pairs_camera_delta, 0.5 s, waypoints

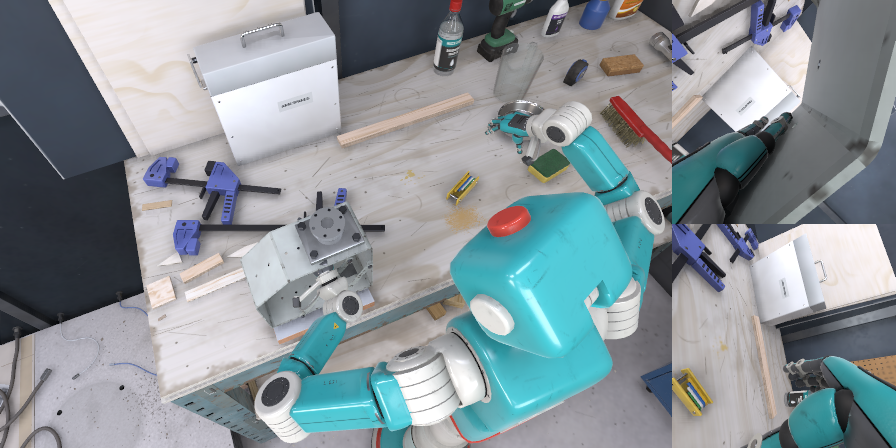R 359 -178 890, 13 28 95, -74 -61 28, 63, tips 10 -8 81, 14 69 82, 3 70 83, -8 70 80, -19 69 68. L -70 19 780, -41 -75 -52, 21 48 -85, 32, tips 46 -58 57, 23 -96 62, 4 -103 65, -15 -98 62, -32 -79 57. Camera 2014, -6 -54 -84

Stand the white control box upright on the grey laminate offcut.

R: position x=+0 y=+0 z=+0 rotation rx=+0.0 ry=-0.1 rz=+0.1 thumb thumb_x=+0 thumb_y=+0 thumb_z=+0 index index_x=+0 index_y=+0 index_z=+0 middle middle_x=+0 middle_y=+0 middle_z=+0 ring ring_x=+0 ring_y=+0 ring_z=+0 little little_x=+0 little_y=+0 little_z=+0 | L: position x=+6 y=-4 z=+1 rotation rx=-0.5 ry=+1.4 rz=-0.9 grip=+1 thumb thumb_x=+0 thumb_y=+1 thumb_z=+1 index index_x=+0 index_y=+0 index_z=-1 middle middle_x=+0 middle_y=-1 middle_z=+0 ring ring_x=+0 ring_y=+0 ring_z=+0 little little_x=-2 little_y=+3 little_z=+1
